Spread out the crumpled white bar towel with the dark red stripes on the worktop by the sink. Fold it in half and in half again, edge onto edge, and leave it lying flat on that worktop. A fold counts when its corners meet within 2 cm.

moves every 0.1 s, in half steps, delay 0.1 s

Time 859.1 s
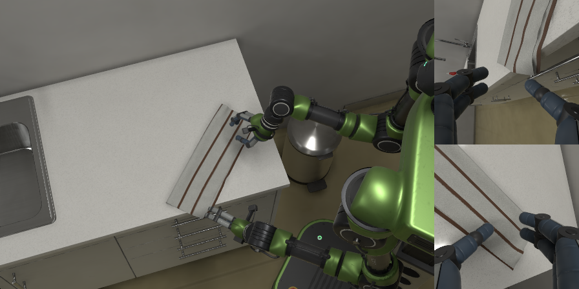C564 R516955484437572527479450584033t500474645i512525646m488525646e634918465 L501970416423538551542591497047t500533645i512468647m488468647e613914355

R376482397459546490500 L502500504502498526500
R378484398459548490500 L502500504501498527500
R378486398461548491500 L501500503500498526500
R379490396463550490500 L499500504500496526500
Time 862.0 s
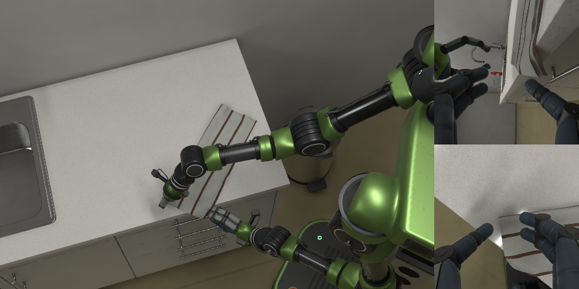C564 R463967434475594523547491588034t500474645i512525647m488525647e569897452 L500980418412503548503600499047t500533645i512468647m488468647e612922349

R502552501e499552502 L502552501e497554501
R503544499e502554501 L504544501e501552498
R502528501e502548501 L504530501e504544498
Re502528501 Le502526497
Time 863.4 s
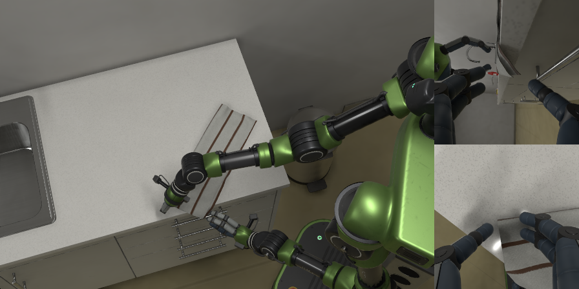C564 R463976435475594523547491588034t500474645i512525647m488525647e569907452 L498990419412503548503600499057t500538645i512464647m488464646e611933350

R503516502 L470498521497498501500
R502516504 L466498523
R503514502 L470498521t500496500i500504500m500504500
R503508502 L478494515500500500500t500495500i500505500m500505500
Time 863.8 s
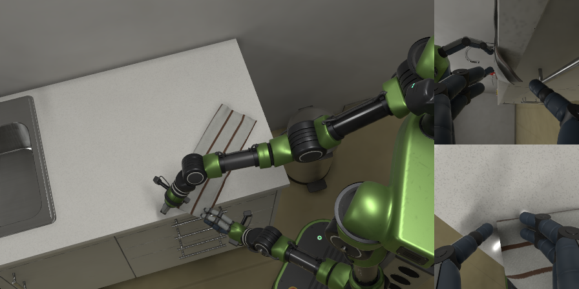C564 R463979435475594523547491588034t500474645i512525647m488525647e569907452 L493990422412504547503600498058t500538645i512464647m488464646e607934352

L491492506i500505500
R504500501 L499488502t500495500i500505500m500505500
L502486501t500496500i500505500m500505500
L504484501t500495500i500505500m500505500
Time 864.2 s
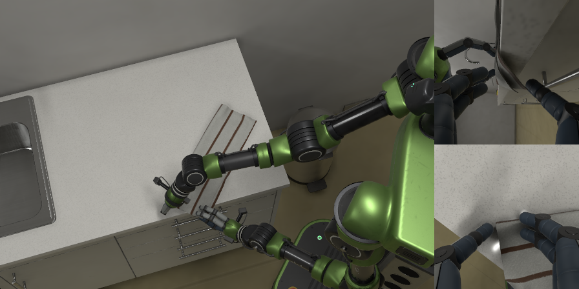C564 R463980435475594523547491588034t500474645i512525647m488525647e568906452 L490988424412504547503600498047t500533645i512469647m488469647e605935354

L503484502t500496500i500506500m500505500
L503484502t500496500i500506500m500505500
L502488501t500496500i500506500m500505500
Lt500496500i500506500m500505500
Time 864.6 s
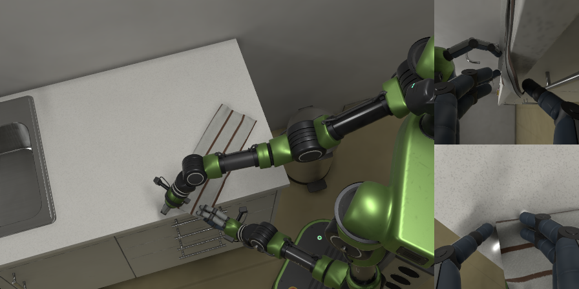C564 R463981435475594523547491588034t500474645i512525647m488525647e568906452 L490986424412504547503600498036t500528645i512476647m488475647e606935353

Lt500496500i500506500m500505500
Lt500496500i500506500m500505500
Lt500496500i500506500m500505500
Lt500496500i500506500m500505500
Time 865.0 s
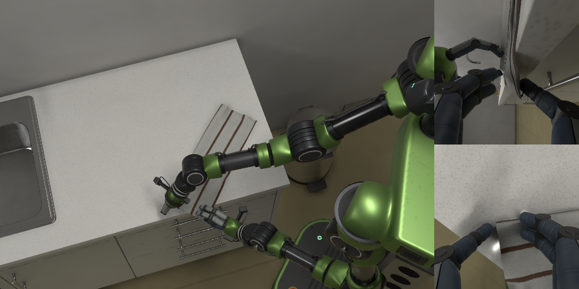C564 R463980435475594523547491588034t500474645i512525647m488525647e568906452 L490986424412504547503600498025t500523645i512482647m488480647e606935353

Lt500496500i500506500m500505500
Lt500496500i500506499m500505500
Lt500496500i500506499m500505500
Lt500496500i500506500m500505500
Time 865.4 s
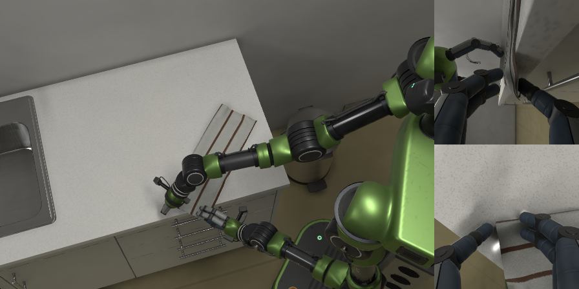C564 R463981435475594523547491588034t500474645i512525647m488525647e568906452 L490986424412504547503600498016t500519645i512488647m488485647e606935353

L503496502t500496500m500505500
R504496501 Lt500496500i500504500m500505500
Lt500496500i500505500m500505500
Lt500496500i500505500m500505500
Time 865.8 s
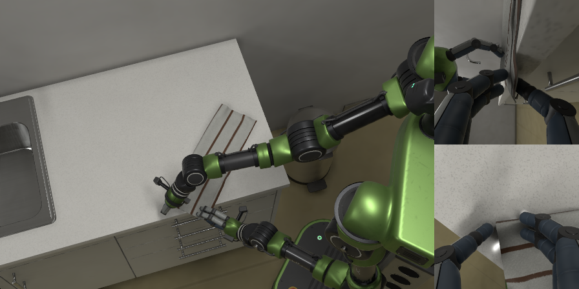C564 R463980435475594523547491588034t500474645i512525647m488525647e568906452 L490985424412504547503600498005t500514645i512494647m488491647e606935353

Lt500496500i500505500m500505500
Lt500495500m500505500
Lt500495500m500506500
Lt500494500
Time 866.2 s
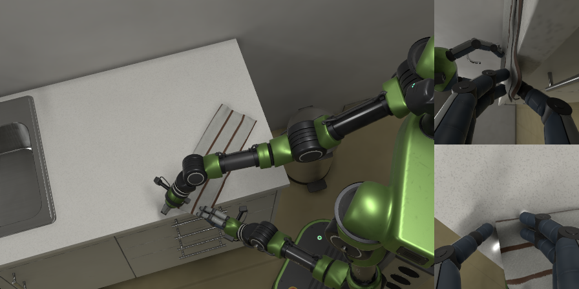C564 R463980435475594523547491588034t500474645i512525647m488525647e569907452 L490985424412504547503600498000t500511646i512495648m488496647e606935353

Lt500497499i500506498m500503499
Lt500488494i500513494m500510495
Lt500480489i500519490m500517491
Lt500476487i500522489m500519490
Lm500519490
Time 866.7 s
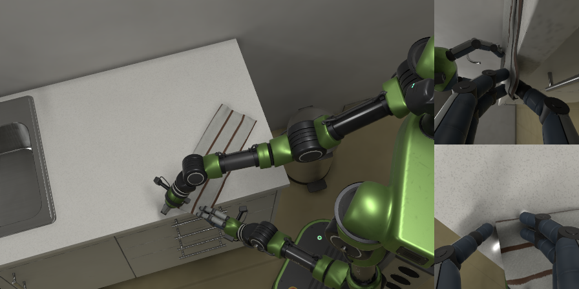C564 R463980435475594523547491588034t500474645i512525647m488525647e569907452 L490985424412503547503600498000t500510646i512495648m488497647e606935353

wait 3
R502500501
R503502502
R503504502
R503506502
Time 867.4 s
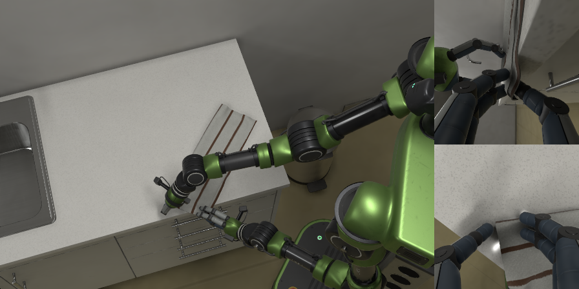C564 R463981435475594523547491588034t500474645i512525647m488525647e568906452 L490985424412503547503600498000t500509646i512495648m488498647e606935353

R503506499t500504500i500495500m500495500
R503502502
R505502503t500504500i500495500m500495500
R506502506t500504500i500495500m500495500
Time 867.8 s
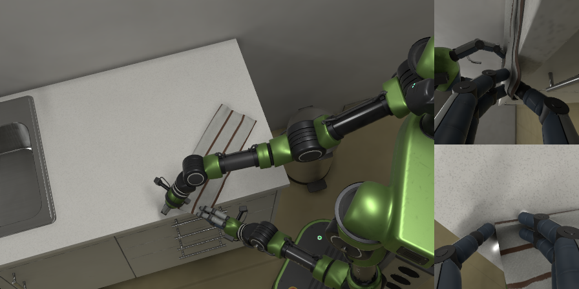C564 R463981435475594523547491588027t500477645i512521647m488522647e568906452 L490985424412503547503600498000t500509646i512495648m488498647e606935353

R506502506t500504500i500495500m500495500
R506504506t500504500i500495500m500495500
Rt500504500i500495500m500495500
R507504504t500504500i500495500m500495500
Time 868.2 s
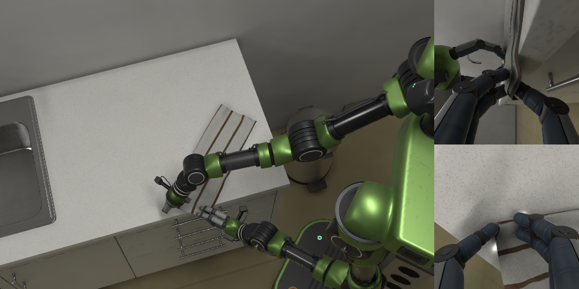C564 R464981436475594523547491588018t500481645i512516647m488518646e569907452 L490985424412503547503600498000t500509646i512495648m488498647e606935353

R507504504t500504500i500495500
R506506506t500504500i500495500m500496500
R507506504t500504500i500495500m500496500
R507504504t500504500i500495500
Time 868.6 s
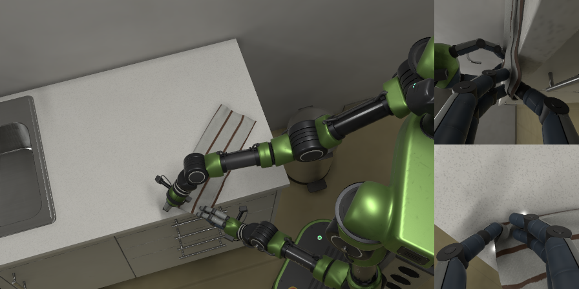C564 R464981437475594523547491588010t500486645i512510647m488514646e569908453 L490985424412503547503600498000t500509646i512495648m488498647e606935353

R507506504t500504500i500495500m500496501
Rt500504500i500495500
Rt500504500i500495500m500497501
R504506501t500504500i500495499m500502500
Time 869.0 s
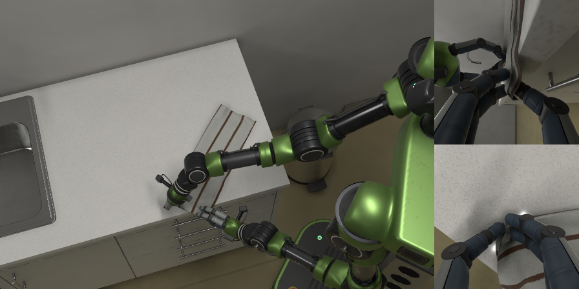C564 R464981437475594523547491588001t500490645i512505647m488511646e570908453 L490985424412503547503600498000t500509646i512495648m488498647e606935353

Rt500505500i500496500m500502500
Rt500505500
Rt500505500
Rt500506500m500502501
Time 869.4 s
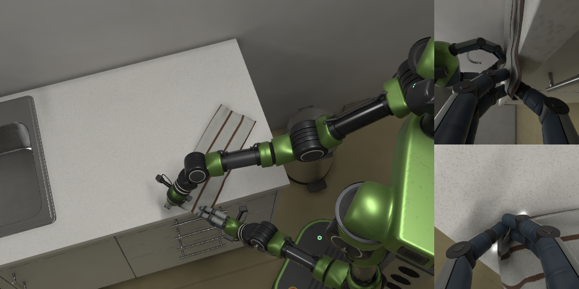C564 R464981437475594523547491588000t500494646i512503648m488512646e570908453 L490985424412503547503600498000t500509646i512495648m488498647e606935353

Rt500507496i500492496m500496499
R504504501t500515491i500486493m500489496
R505502503t500521486i500480489m500483493 L503500502497500501500
R507494504497500501500t500520488 L505492503492502502500
R507488507m500485494 L506482506482504505500
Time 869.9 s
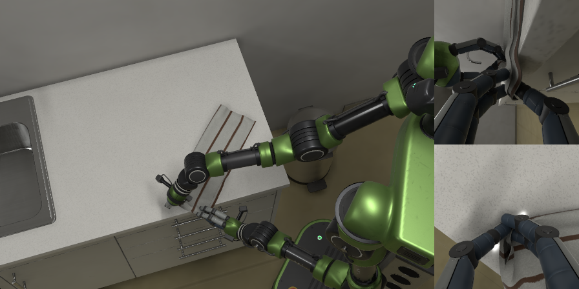C564 R464982437475594523547491588000t500497644i512501647m488510645e570908453 L490985424412503547503600498000t500509646i512495648m488498647e606935353

R509478511496500502500 L508472510472506510500i500521489
R511472517495500504500i500484491 L510466514461508515500
R516468523494500506500 L514464519452510518500
R518468527492500504500 L513462523445512521500
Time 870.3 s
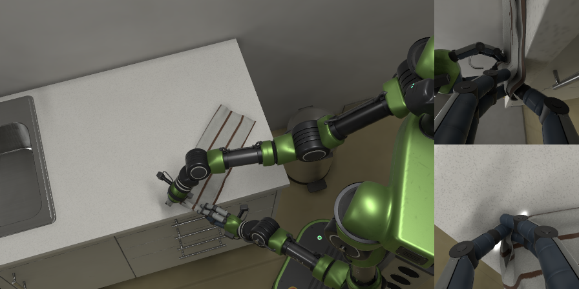C564 R466978439474594520547494588000t500498644i512500646m488510645e574913455 L491981426414507550497598481000t500509646i512497648m488498647e605935351

R519470529492500504500 L515462529440514525500
R518470531489500505500 L516464530438516529500
R517470533489500505500 L517466533435518529500
R518470531489500505500 L517466533436516527500
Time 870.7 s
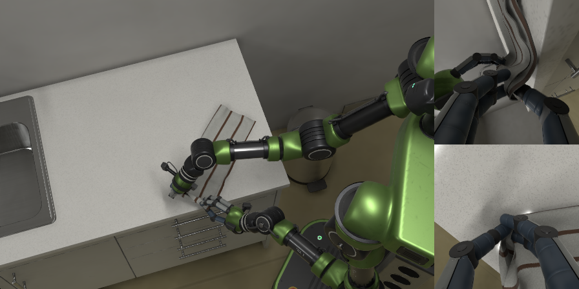C564 R468974443472594516548499588000t500498644i512500646m488510645e578917458 L493976430416512553483586453000t500509646i512497648m488498647e603935349

R518470531491500506500 L515464532436516527500
R519474529491500506500 L516466530439516527500
R516476527492500504500 L515470524446514524500
R513480520493500503500 L513478520459510518500
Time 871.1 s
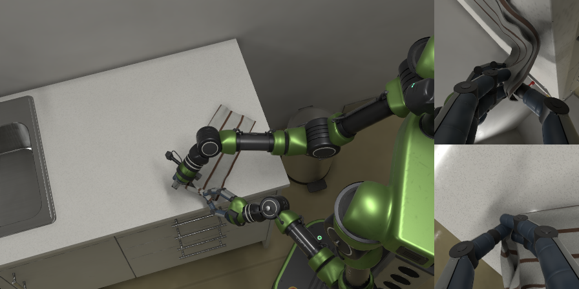C564 R470969448468594511547506588000t500498644i512500646m488510645e583920462 L496970435419520556465559427000t500509645i512497648m488498647e599935349

R508486513 L508486513475506512500
hold
hold
hold
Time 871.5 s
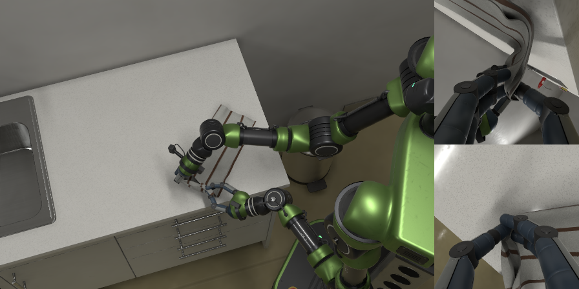C564 R472967451467594508547509588000t500498644i512500646m488510645e585922463 L497967438420524555457541420000t500509645i512497648m488498647e597936350

R508492513496500502500 L508492513489504505500
R516484527492500504500 L516484527478510512500
R523476544487500508500 L525474545465516517500
R529470555483500511500 L530470556457520522500
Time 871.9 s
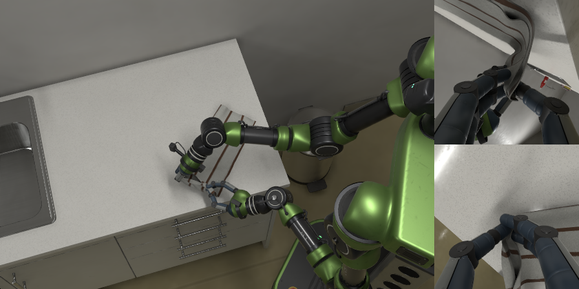C564 R473965454466594505547512587000t500498644i512500646m488510645e587923465 L498966440421525556453533418000t500509645i512497648m488498647e595936351

R533468563481500511500 L531466561450522525500
R532466564481500511500 L533466563448524528500
R535468564479500510500 L534468565448524528500
R535472564479500510500 L535472566448526528500
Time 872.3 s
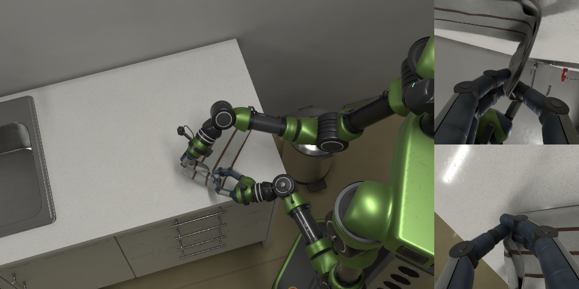C564 R478960464460591495546525585000t500498644i512500646m488510645e594927471 L503961451425531558439501420000t500509645i512497648m488498647e591937354

R537482568478500512500 L536480569449526526500
R537490570477500513500 L537488570451528527500
R538500573476500515500 L540496574451528527500
R540504574474500514500 L540502577452530528500
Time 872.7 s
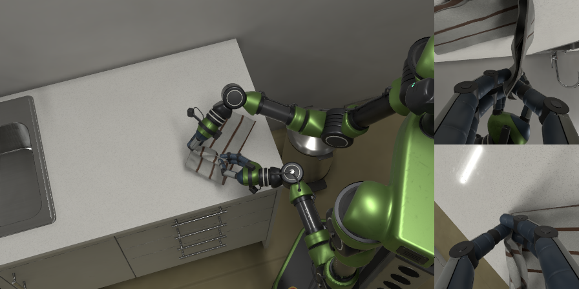C564 R483957474455588485544537582000t500498644i512500646m488509645e598929475 L508958461428537559431472433000t500509645i512497648m488498647e588938359

R540512574474500514500 L540510577454530527500
R540520574474500514500 L540518577454530527500
R540532574475500512500 L540530577456530526500
R538542573477500513500 L541540575459528526500
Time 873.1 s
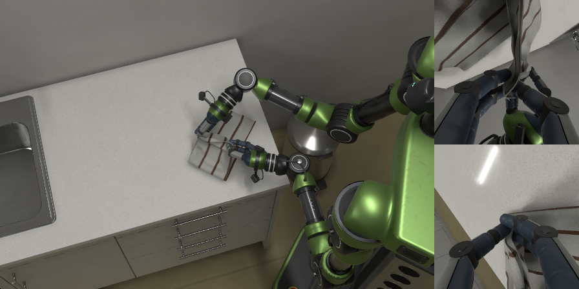C564 R489958486447580472540553575000t500498644i512500646m488509645e604930479 L515959475432542559429445457000t500509645i512498647m488498647e586938366

R537548570478500512500 L539548571464528522500
R535550566480500513500 L537548570466526518500
R532550560482500510500 L533548563470522516500
R528548552486500507500 L530544556477518513500
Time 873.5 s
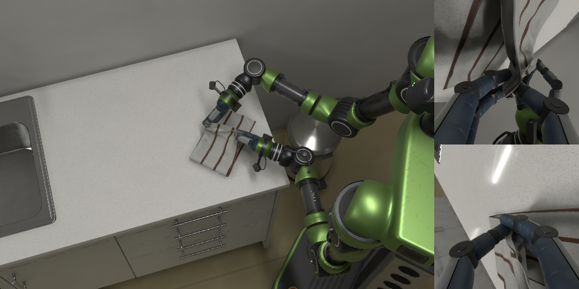C564 R496967500441570460535567566000t500498644i512500646m488509645e606930486 L522968489435548559433427486000t500509645i512498647m488498647e584938376

R523540542488500507500 L525538545483514511500
R520532532492500504500 L520530535488510507500
R512520518 L514518519
hold
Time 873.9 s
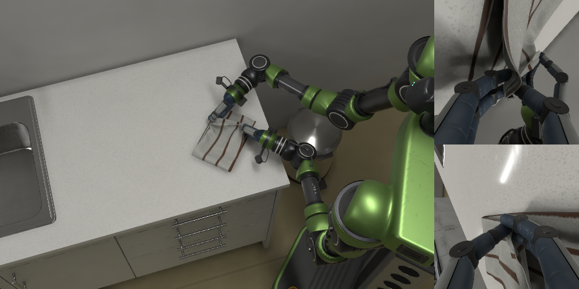C564 R499974507439565455532573561000t500498644i512500646m488509645e604928491 L526975498437550559437422499000t500509645i512498647m488498647e583937383

R503502499500500500500 L503500499500502500500
hold
hold
R503498509499502502500 L506500509497502505500
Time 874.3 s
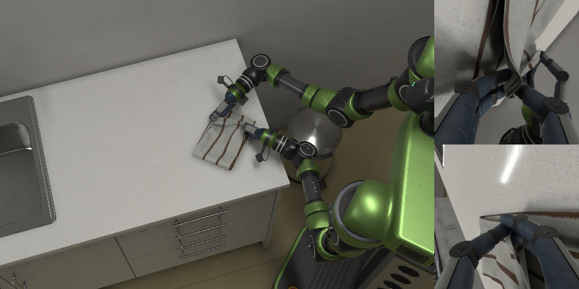C564 R500975508439565455532573560000t500498644i512500646m488509645e604928491 L527975498437550560438422500000t500509645i512498647m488498647e583937383

R507498522496502502500 L511502519494504508500
R512500532 L516502530491504513500
R513500538495500504500 L517502535490506515500
R513500538495500504500 L518502534490506515500
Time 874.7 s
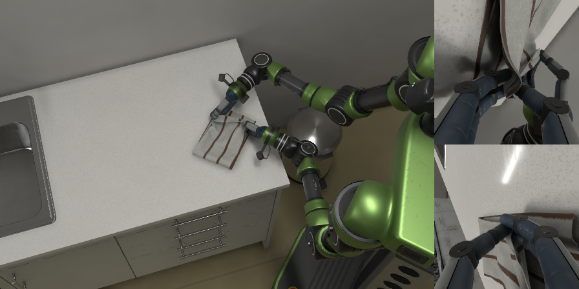C564 R501975512438563454532574559000t500498644i512500646m488509645e604926494 L528976502436549559442419504000t500509645i512498647m488498647e583936387

R511498534 L516502530493506514500
R507498522497500501500 L512502518
hold
hold
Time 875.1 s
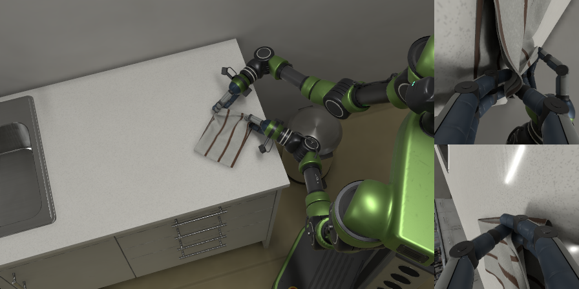C564 R503975518437561452531576557000t500498644i512500646m488509645e602924498 L530976507434547559448415509000t500509645i512498647m488498647e583935392

L502498497500500500500
hold
Rt500518489m500486494 L501498498t500479488i500518490
R501496498t500509494i500492495m500492497 Lt500486493i500510494m500509494
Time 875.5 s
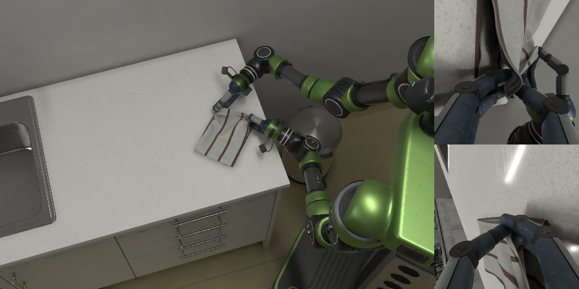C564 R503975518437561452531576557000t500498644i512500646m488509645e602924498 L530977507434547559448415509000t500509645i512498647m488498647e583935392

R501492498t500493500i500508499m500503500 Lt500501498i500494498m500494498
R499490497t500482501i500516499m500511501 Lt500511500i500485499m500484499
R501488496t500480502i500517500m500513502 L501496496t500514501i500482500m500482500
R501490496t500483502i500516502 Lt500513501i500484500m500484500
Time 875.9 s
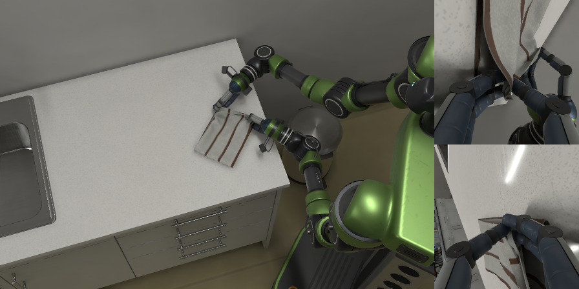C564 R503974518437561452531576557006t500488644i512509645m488514646e602924498 L530977507434547559448415509006t500513644i512491646m488490646e583935392

R502490497t500495501i500507501m500502501 L502496494t500503501i500494501m500495501
R506492506t500496500i500508501m500504500 L510498492t500504500i500495500m500495500
R512494518i500505500 L520498487
R519494529 L534496482m500497500
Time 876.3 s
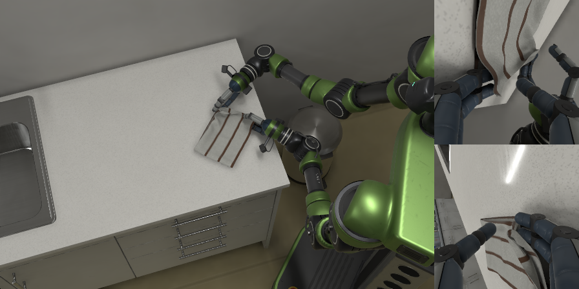C564 R503973518437561452531576557027t500477646i512521647m488521647e603924498 L531976507434547559448415509026t500522646i512479647m488479646e584935391

R522496536 L542494477
R524494540 L545494475
R526492541 L546492473
R529484543 L545484468
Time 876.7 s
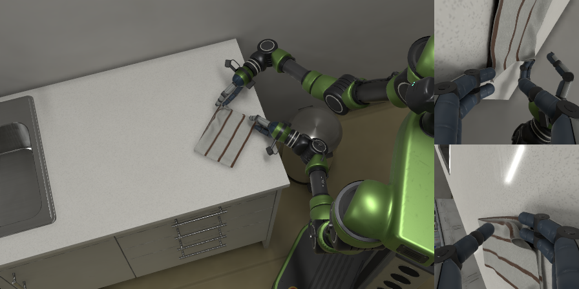C564 R507972525437561452531576557031t500475645i512524647m488524647e603923502 L538975503434547559448415509030t500524645i512477647m488477646e585936387

R531472544t500496500i500504500m500504500 L541472463t500504500i500496500m500496500
R531454547t500494500i500506500m500506500 L535458454501500498500t500507500i500493500m500493500
R534440546503500499500t500496500i500504500m500503500 L530446448502498497500t500504500i500496500m500496500
R538432544508500496500t500493500i500507500m500506500 L521438442508494491500t500507500i500493500m500493500
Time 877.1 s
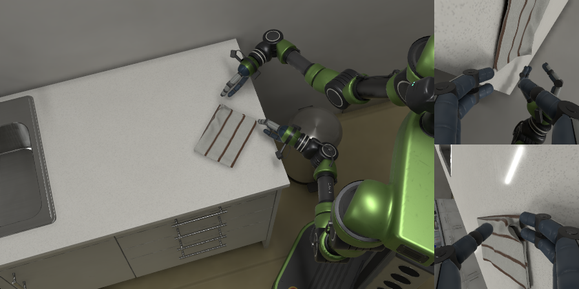C564 R511969532437561452531576557037t500472645i512526647m488527647e604922505 L544972498434547559448415509036t500527646i512474647m488474646e586937380

R540428541513500492500t500495500 L513434437513490484500
R541428539518500490500 L505436434519488479500i500495500
R541430536522498488500 L501438433522486474500
R535438530522498488500 L499446440522484474500
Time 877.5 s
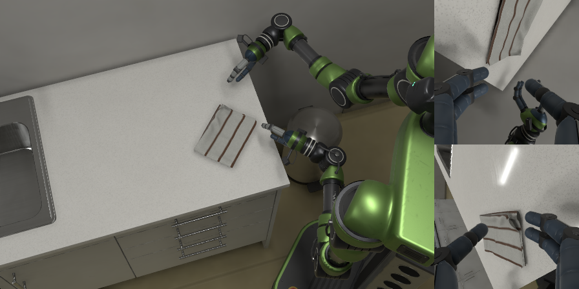C564 R517957540439566456534572561049t500466645i512532647m488532647e608923506 L547961488435549559441419502048t500533646i512468647m488468646e586938369

R529448524518500490500 L498454448519486479500m500499500
R519466515512500493500 L500470467512490486500
hold
hold
